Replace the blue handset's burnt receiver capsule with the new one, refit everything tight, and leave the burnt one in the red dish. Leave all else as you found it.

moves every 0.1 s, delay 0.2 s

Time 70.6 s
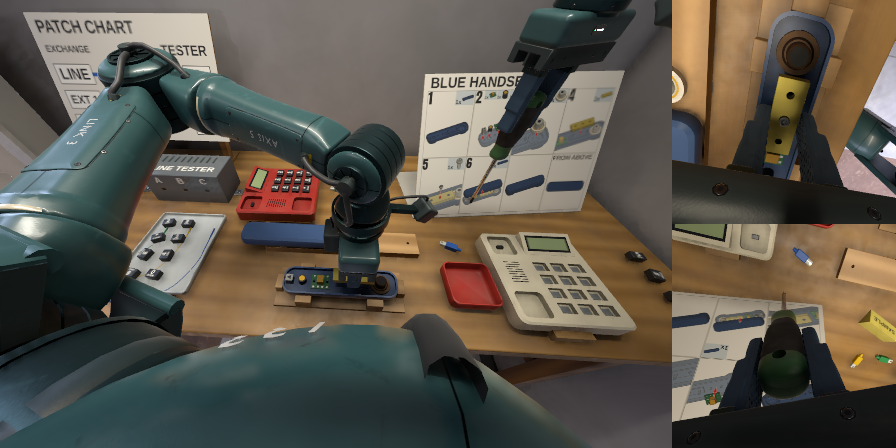C548 R568536335499600502407500462032e601509272 L508584298500600500493500400024e441524331 E521548

L527495532
L534499540e520500501
L536501543
L531509537
L523518528
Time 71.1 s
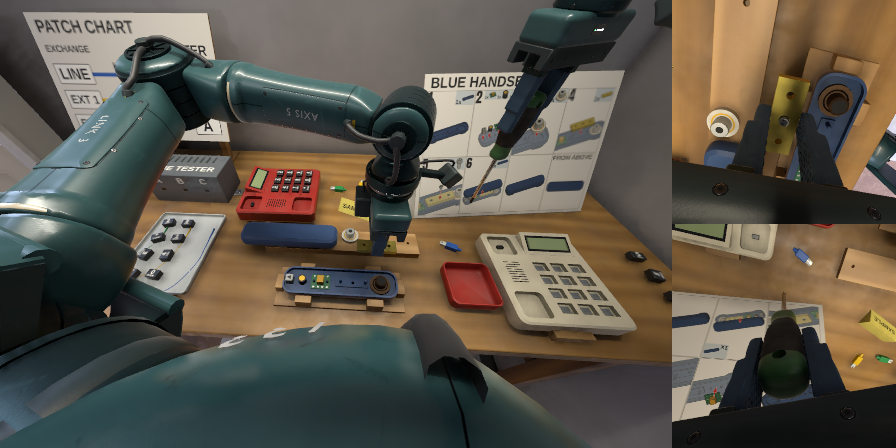C548 R568536335499600502407500462032e601509272 L522581314499600500493500400024e449523332 E521548

L512522515
L504521505
L500517500
L500512500500500500514
L500507500500500500510
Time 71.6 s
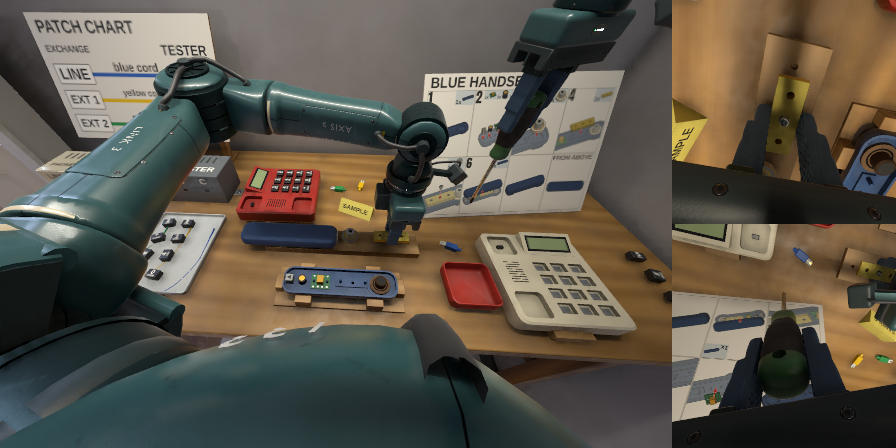C548 R568536335499600502407500462032e601509272 L528590322500600500493500400024e454528332 E521548

hold
hold
hold
hold
L500490500
L499480498500500500495
